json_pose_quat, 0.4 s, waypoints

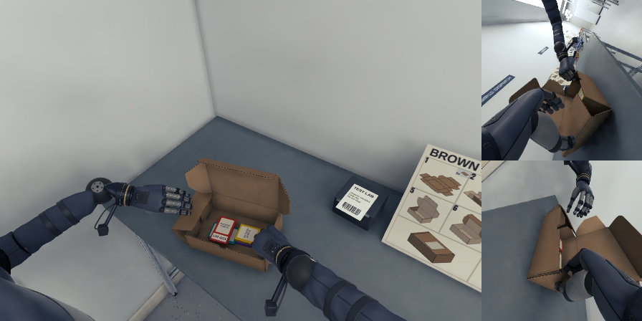R 496 -92 905, 50 10 -86, 16 97 20, 0, tips 14 38 124, 16 56 125, 6 45 63, -10 43 56, -22 41 51. L 471 181 957, 54 -40 -74, 3 89 -46, 58, tips 15 -10 124, 21 -82 125, 4 -86 125, -12 -84 121, -27 -85 109. Base. Camera 114 -277 1655, 61 39 -69, 47 -88 -9
{"right": {"position": [0.496, -0.092, 0.905], "rotation": [0.251, 0.102, 0.959, 0.080], "gripper": 0.000, "thumb": [0.014, 0.038, 0.124], "index": [0.016, 0.056, 0.125], "middle": [0.006, 0.045, 0.063], "ring": [-0.010, 0.043, 0.056], "little": [-0.022, 0.041, 0.051]}, "left": {"position": [0.471, 0.181, 0.957], "rotation": [0.278, -0.054, 0.930, -0.233], "gripper": 0.058, "thumb": [0.015, -0.010, 0.124], "index": [0.021, -0.082, 0.125], "middle": [0.004, -0.086, 0.125], "ring": [-0.012, -0.084, 0.121], "little": [-0.027, -0.085, 0.109]}, "base": [0.000, 0.000, 0.000]}

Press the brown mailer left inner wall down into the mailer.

{"right": {"position": [0.496, -0.092, 0.903], "rotation": [0.249, 0.104, 0.960, 0.079], "thumb": [0.030, 0.076, 0.103], "index": [0.025, 0.023, 0.106], "ring": [-0.010, 0.042, 0.056], "little": [-0.021, 0.041, 0.051]}, "left": {"position": [0.482, 0.173, 0.932], "rotation": [0.281, -0.054, 0.931, -0.226], "gripper": 0.045, "thumb": [0.015, -0.017, 0.124], "index": [0.021, -0.078, 0.125], "middle": [0.004, -0.079, 0.125], "ring": [-0.012, -0.080, 0.121], "little": [-0.027, -0.082, 0.109]}}
